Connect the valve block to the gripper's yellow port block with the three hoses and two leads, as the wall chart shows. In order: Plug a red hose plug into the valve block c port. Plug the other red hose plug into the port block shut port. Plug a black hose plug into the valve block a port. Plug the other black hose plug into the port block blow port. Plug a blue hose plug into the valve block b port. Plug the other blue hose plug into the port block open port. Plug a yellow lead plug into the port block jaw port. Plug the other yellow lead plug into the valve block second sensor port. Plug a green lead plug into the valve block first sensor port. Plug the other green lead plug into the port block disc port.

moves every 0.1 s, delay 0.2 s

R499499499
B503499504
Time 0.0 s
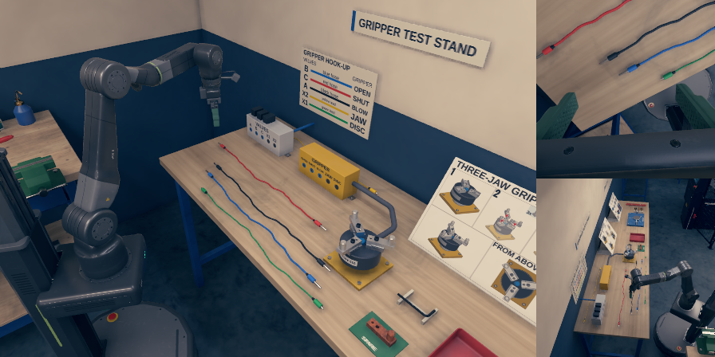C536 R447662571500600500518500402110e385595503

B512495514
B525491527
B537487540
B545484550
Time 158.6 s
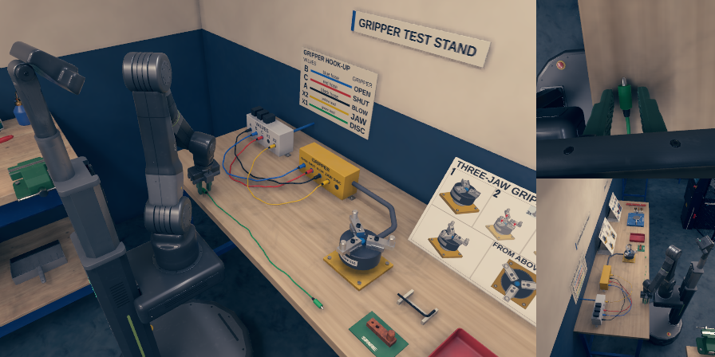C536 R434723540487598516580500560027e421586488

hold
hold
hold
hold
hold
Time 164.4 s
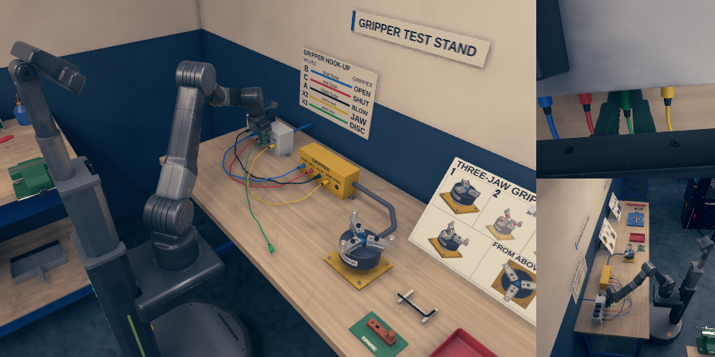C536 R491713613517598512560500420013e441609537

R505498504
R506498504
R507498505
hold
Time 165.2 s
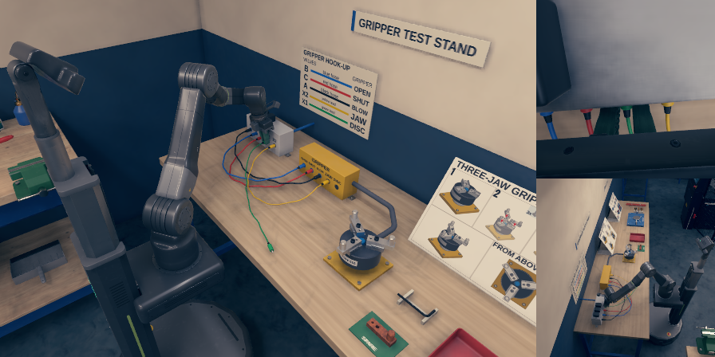C536 R493714614516598511559499420013e443611539

R501498501
R500498500
R499498499
hold
hold
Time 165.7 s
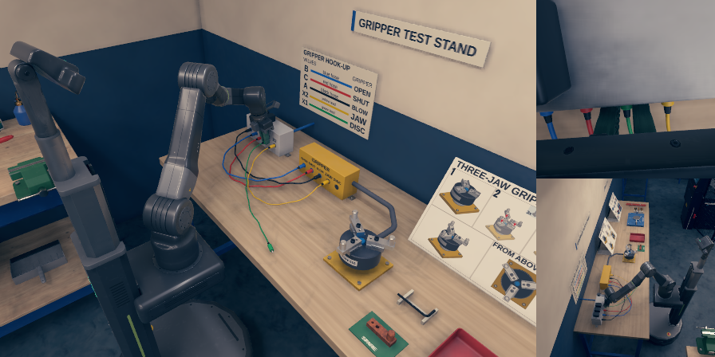C536 R493714614516598512559500420013e442610538

R500498499501500500515
R500498499501500500513
hold
hold
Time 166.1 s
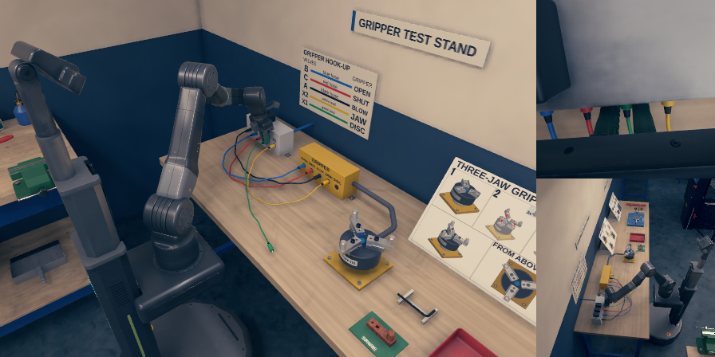C536 R493714614517598512559500420013e442610538

hold
R499499498
R498496498
R497490497
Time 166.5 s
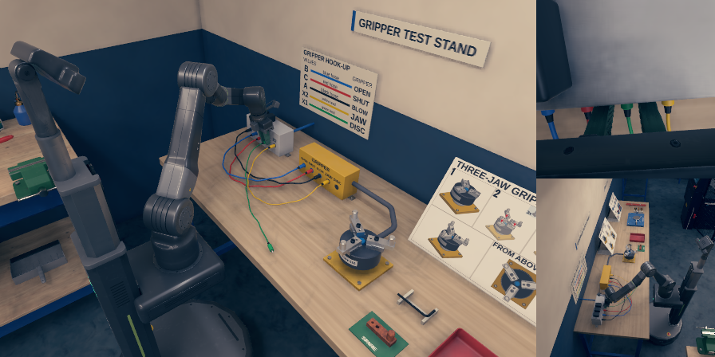C536 R493713614517598513559500420026e442610538

R496485496
R496483495
R497487496
R498494498
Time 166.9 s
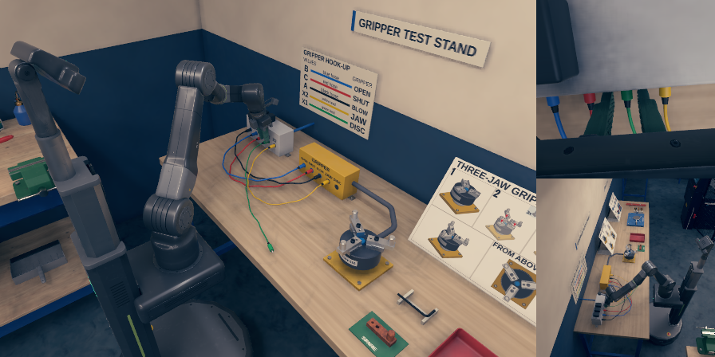C536 R491708613517598513559500420026e440607535

hold
R500499499
hold
hold
R497495490500503500505
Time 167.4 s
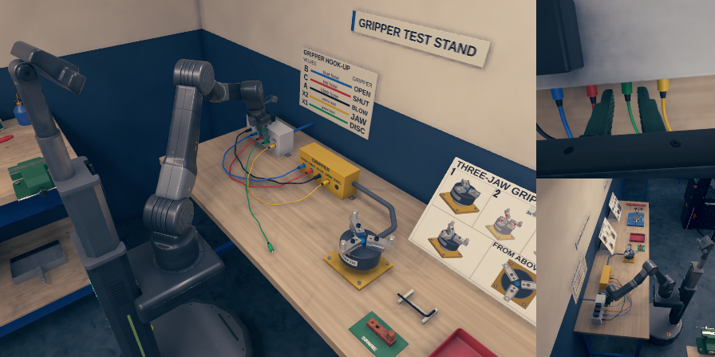C536 R491706613517598513559500420026e440607534

R494491480500506500506
R492485468500509500500
R492484459500512500508
R493485456500513500500
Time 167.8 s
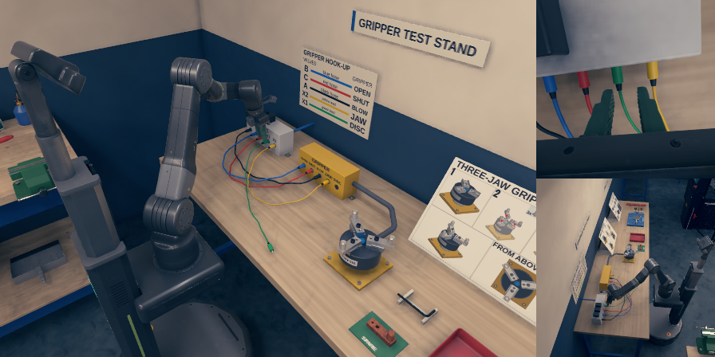C536 R489703605518598511552500415026e438602528

R494488457500514500500
R495493456499515500500
R496497455499515500500
R498499457500515500500
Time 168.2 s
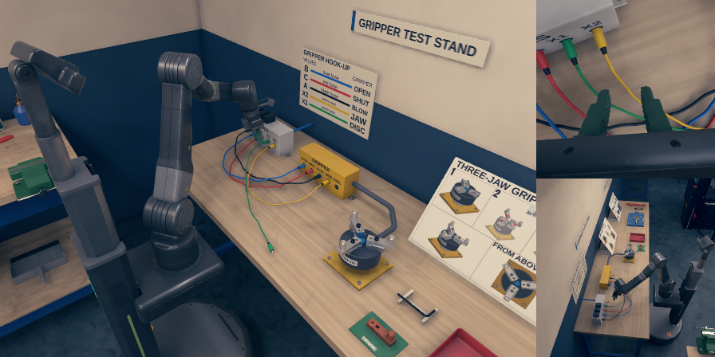C536 R486698586520598507533500406034e434594513

R500500459500516500500
R501500459500516500500
R501501458499515501500
R502501458499515501500
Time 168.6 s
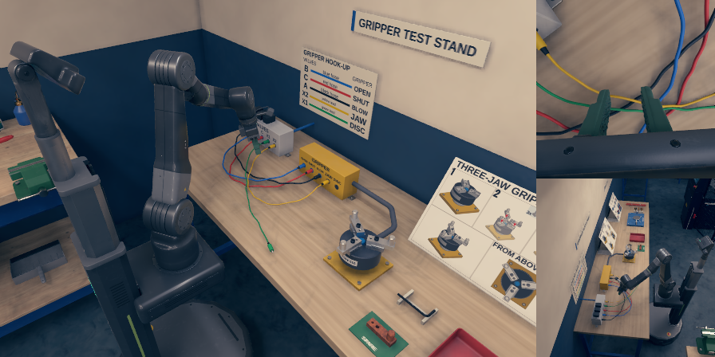C536 R486698567521598503509501400034e431590502

R504501459500516500500
R504501460500516499500
R504500460499515500500
R506500460499515500500
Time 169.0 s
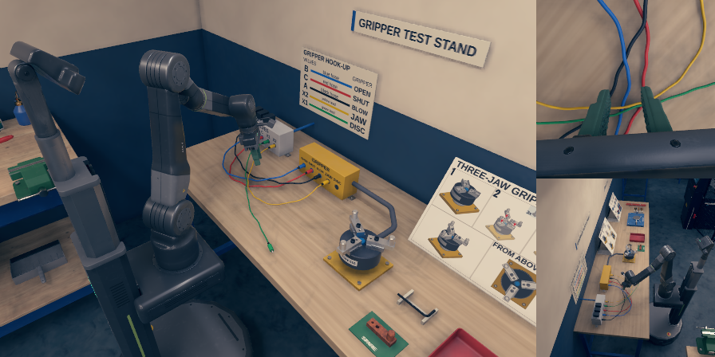C536 R487699549521598497485501401034e429587492

R507501461500515500500
R505501461500515500500
R503500461499516500500
R503501462499516500500
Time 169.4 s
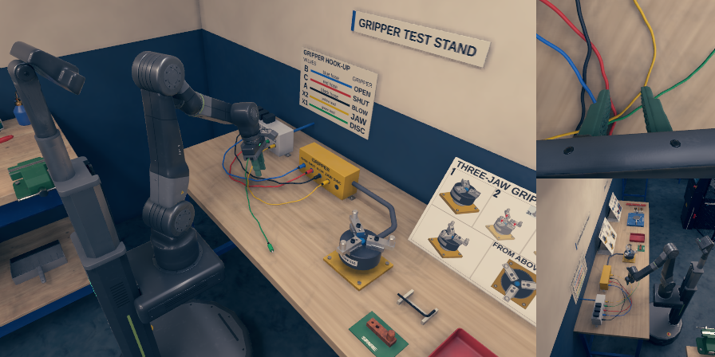C536 R490699532519598493462500407034e427586484

R505502463500515500500
R506502462500515499500
R507502461499515499500
R507503460499515500500
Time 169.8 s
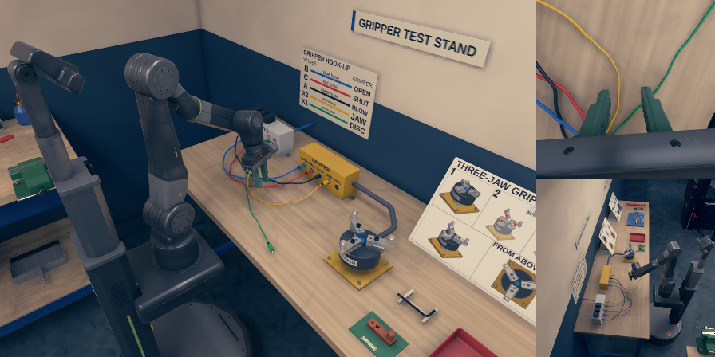C536 R492700515517598489441501419034e425585478

R507505460499516500500
R507506459499516500500
R507506458500515500500
R505506457500515500500
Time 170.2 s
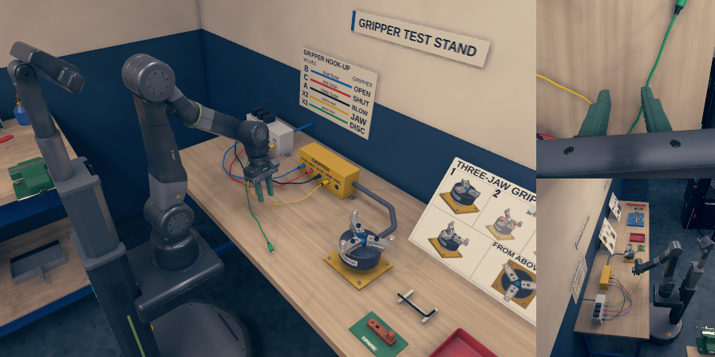C536 R495702497513598484424500436034e424585476

R502506457499515500500
R502512458499514500500
R503519460499513499500
R503521466499511499500
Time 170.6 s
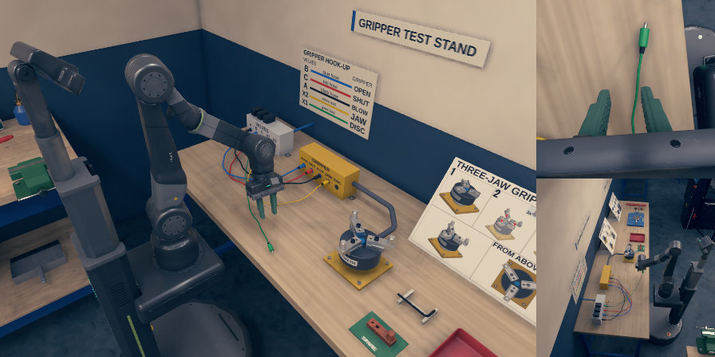C536 R497706477509598482411500455034e426585475

R501520473499508500500
R500516482499505500500
R500510489499503500500
R500505495
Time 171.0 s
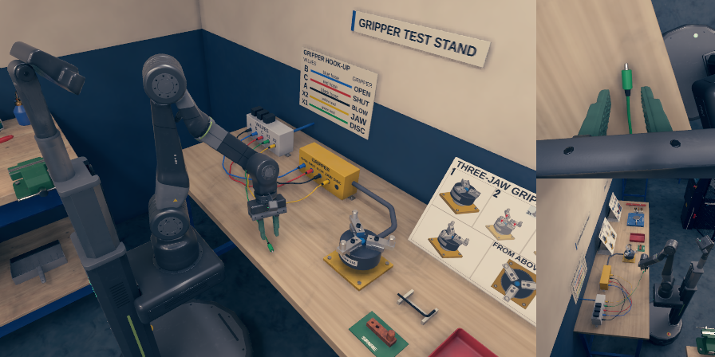C536 R497715465506598480405500467034e435586476

R500501499500501499500
hold
R499499500500500500500
hold
